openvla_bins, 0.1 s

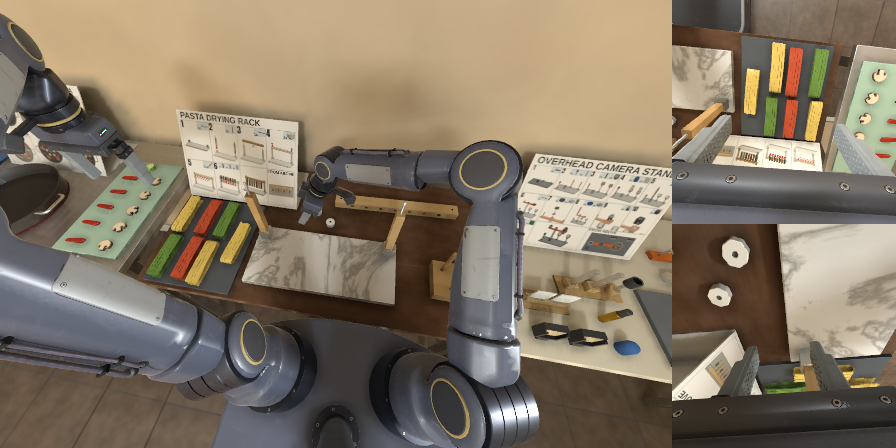R -94 -37 751, -39 46 80, -16 82 -55, 54. L -438 -99 497, 0 56 83, -99 -13 9, 110. Base. Camera 732, 0 -56 -83

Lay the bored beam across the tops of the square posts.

143 127 138 124 144 118 126 128 128 128 128 128 128 255 128 128 128
